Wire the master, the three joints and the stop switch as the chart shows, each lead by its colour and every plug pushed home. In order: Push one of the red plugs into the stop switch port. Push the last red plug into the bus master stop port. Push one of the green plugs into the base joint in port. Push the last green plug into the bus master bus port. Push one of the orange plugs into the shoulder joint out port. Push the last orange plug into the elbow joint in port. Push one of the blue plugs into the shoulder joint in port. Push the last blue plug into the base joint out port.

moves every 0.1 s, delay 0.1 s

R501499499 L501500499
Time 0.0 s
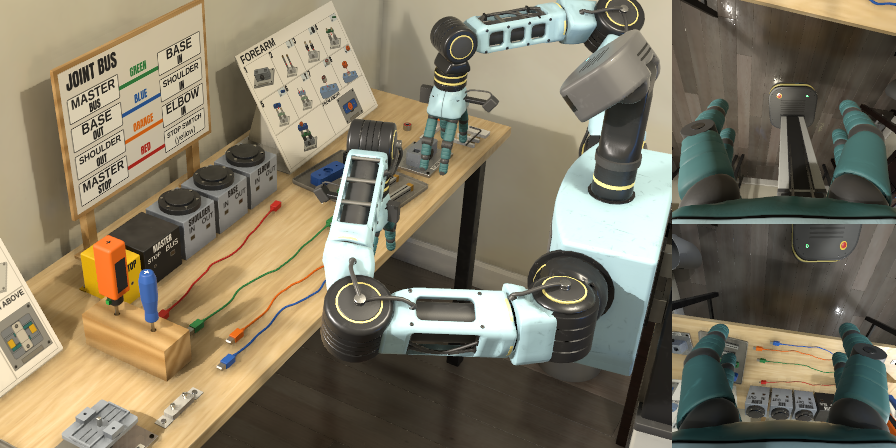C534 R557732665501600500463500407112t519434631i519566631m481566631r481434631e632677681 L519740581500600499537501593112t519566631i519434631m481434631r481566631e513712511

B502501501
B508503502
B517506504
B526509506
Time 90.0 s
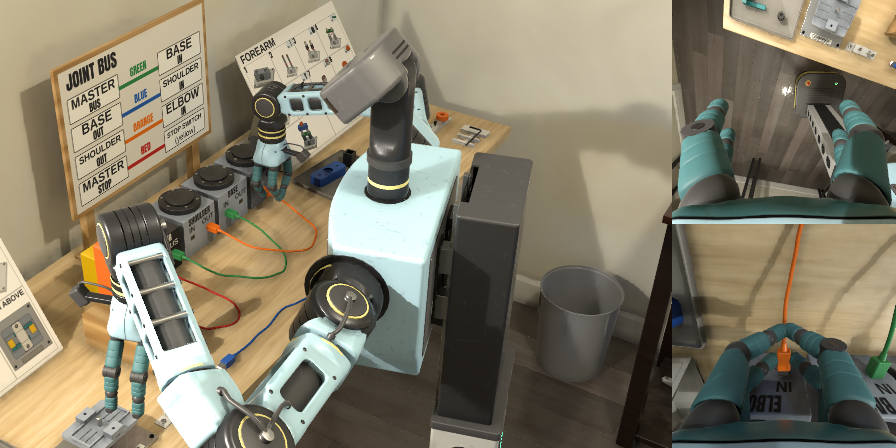C534 R473793725502600499452500412000t518497631i519506632m481512631r481487630e539721692 L443729502500600499525501597112t519566631i519434631m481434631r481566631e480709446

R492500505
R491500506501500501500
R490501506
R489501507
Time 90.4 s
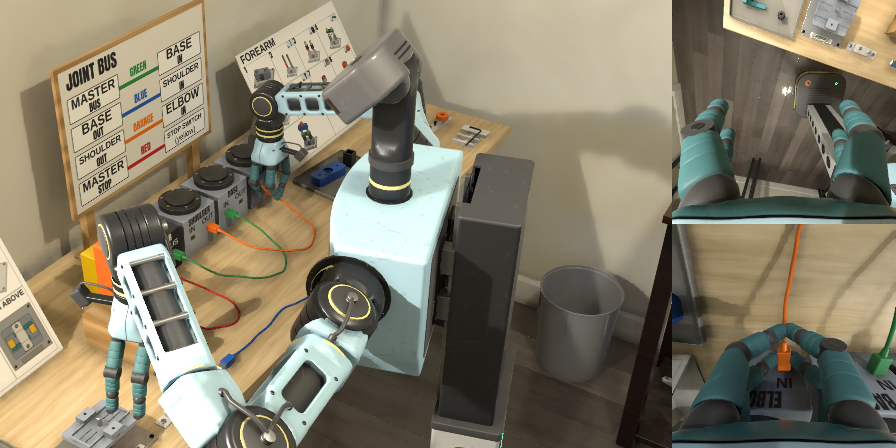C534 R472793726502600500452500412000t518497631i519506632m481512631r481487630e538722692 L444729501500600499525501597112t519566631i519434631m481434631r481566631e480709446

R489501506
R499501501500500500500
R500502500500500501500
hold
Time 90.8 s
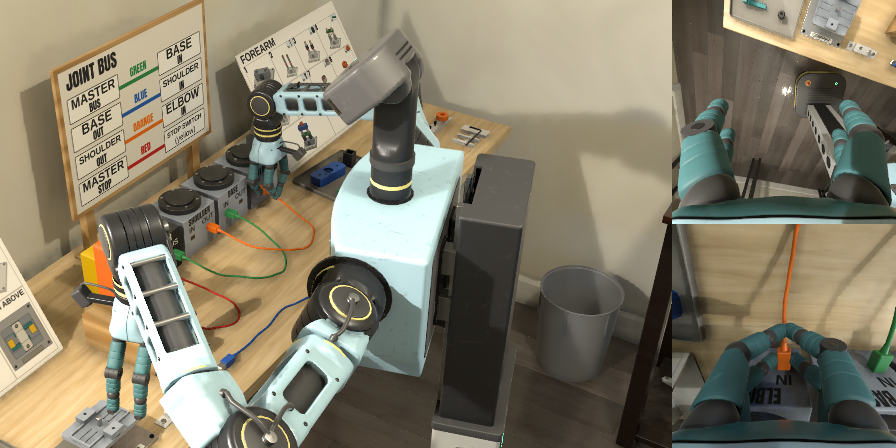C534 R471793726502600499452500412000t518497631i519506632m481512631r481487630e537723692 L444729501500600499525501597112t519566631i519434631m481434631r481566631e480709446

hold
R498501501
hold
R498501501
R500501499
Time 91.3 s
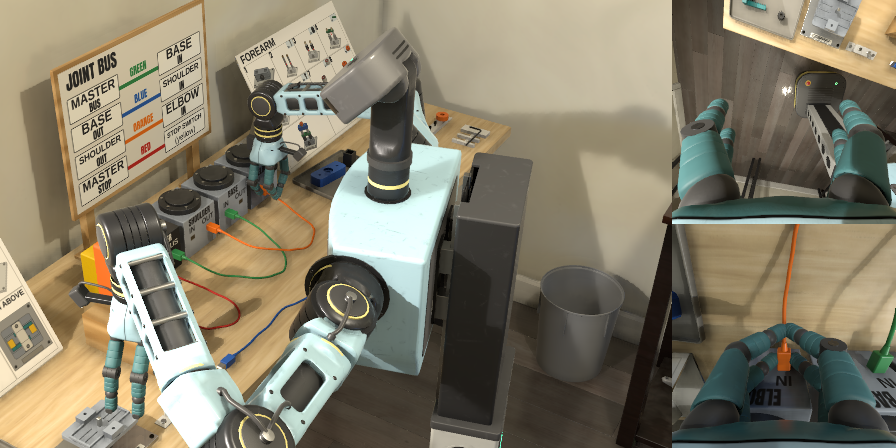C534 R471793726502600499452500412000t518497631i519506632m481512631r481487630e538722692 L443729501500600499525501597112t519566631i519434631m481434631r481566631e480709446

R502501498
hold
hold
hold
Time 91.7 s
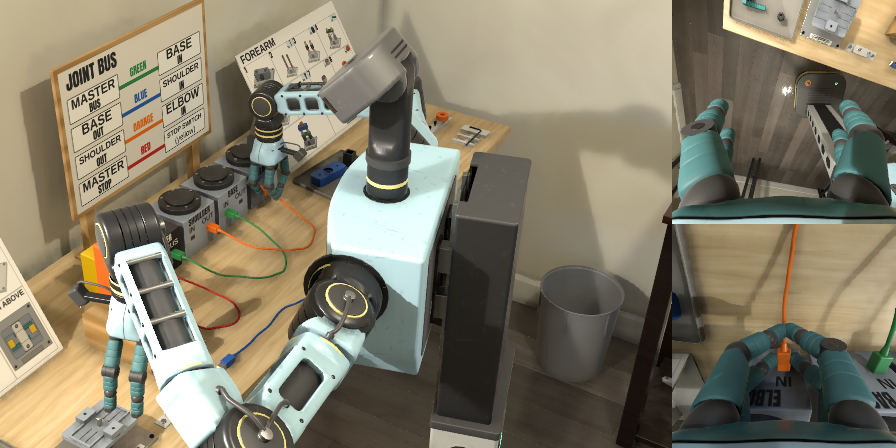C534 R472793726501600500452500412000t518497631i519506632m481512631r481487631e539722692 L443729502500600499525501597112t519566631i519434631m481434631r481566631e480709446

hold
Rt500519488i500468477m500470482r500529482
Rt500502496i500489491m500487493r500513493
Rt500485500i500510498m500505500r500496500
Rt500483500i500516499m500510500r500492500
Rt500482502m500511501r500491501
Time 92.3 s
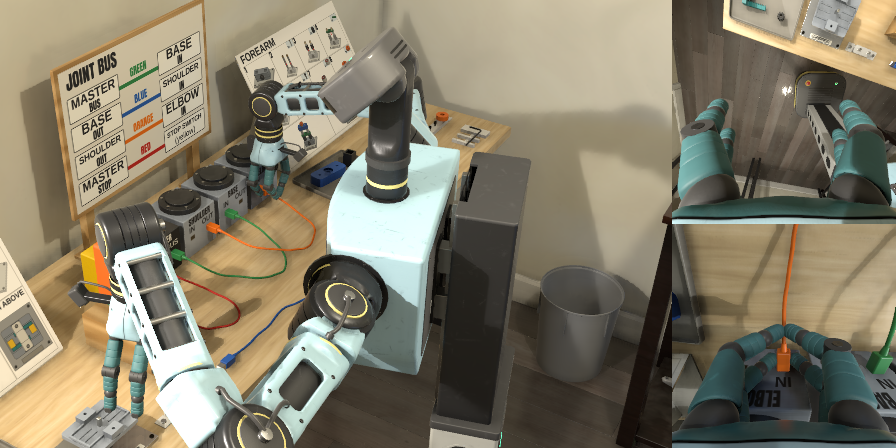C534 R472793726501600499452500412009t518487630i519511630m481516630r481484630e539722692 L443729502500600499525501597112t519566631i519434631m481434631r481566631e480709446

Rt500491501r500492501
Rm500503501r500497501
hold
R503492498501501500500m500499500r500501500
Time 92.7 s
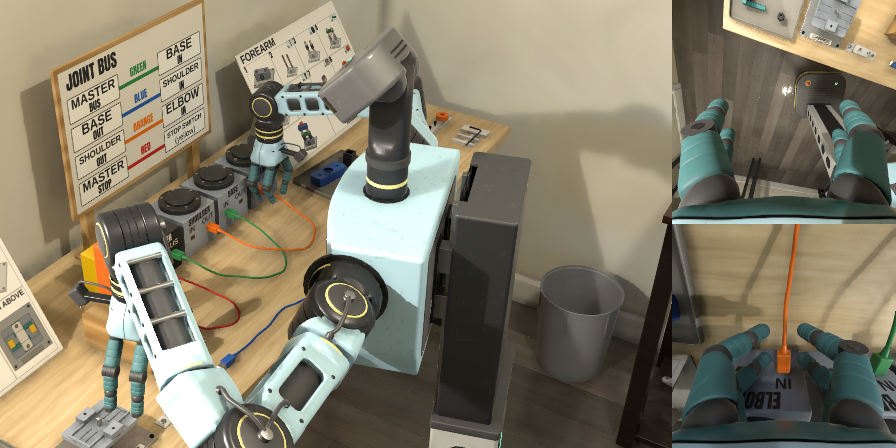C534 R472794726501600499452500412028t518478631i519522631m481523631r481477631e539722692 L443729502500600499525501597112t519566631i519434631m481434631r481566631e480709446

R506483497501503501500
R510478494500504501500
R514478491
R516481481499498500500
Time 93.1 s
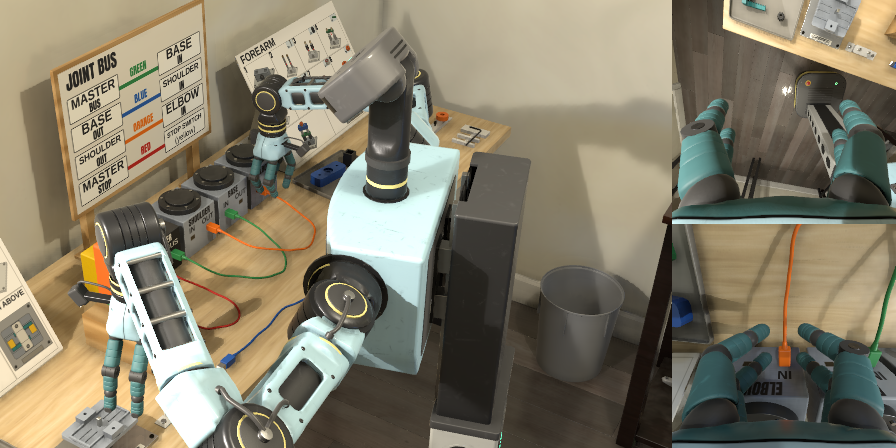C534 R474787724500600500449500414028t518478631i519522631m481522631r481478631e544717692 L443729502500600499525501597112t519566631i519434631m481434631r481566631e480709446

R516483471500492500500
R514484457500486500500
R511485447500481500500
R508487439499478499500
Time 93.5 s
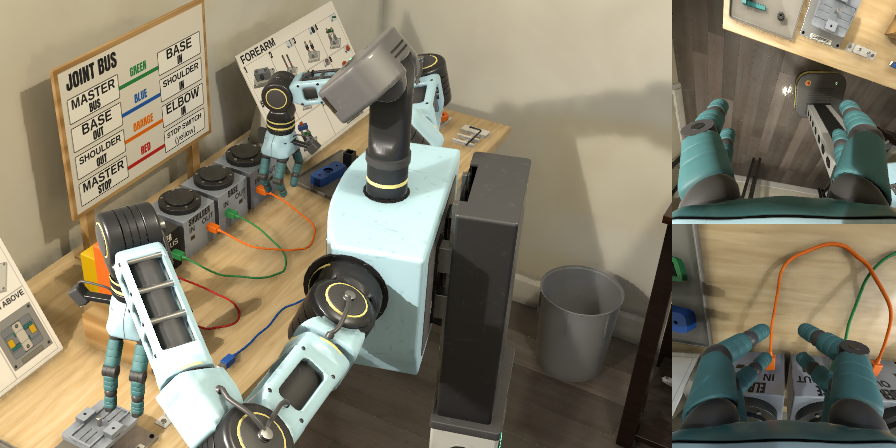C534 R479782711500600501461501408028t518478631i519522631m481522631r481478631e552709690 L443729502500600499525501597112t519566631i519434631m481434631r481566631e480709446

R504490436499477499500
R500495434499476499500
R496500434499476500500
R493504434498476500500
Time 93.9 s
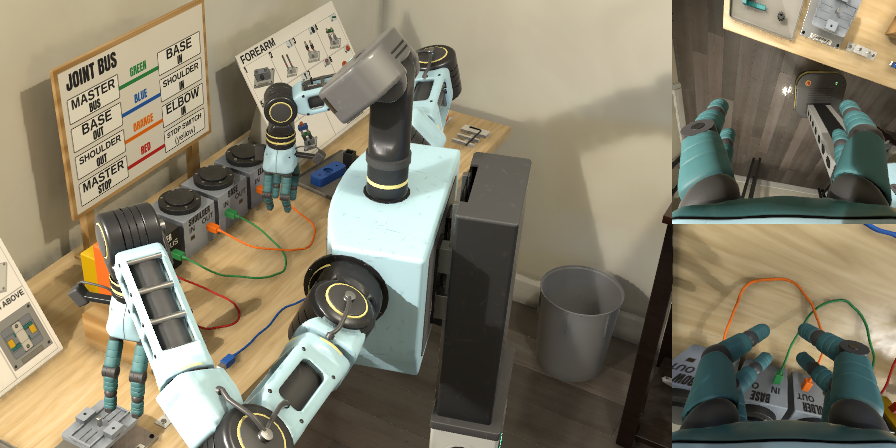C534 R478780689501600502488502401028t518478631i519522631m481522631r481478631e553707690 L443729502500600499525501597112t519566631i519434631m481434631r481566631e480709446

R491505435498477500500
R490505435499477500500
R490505435499477500500
R490505435499477500500
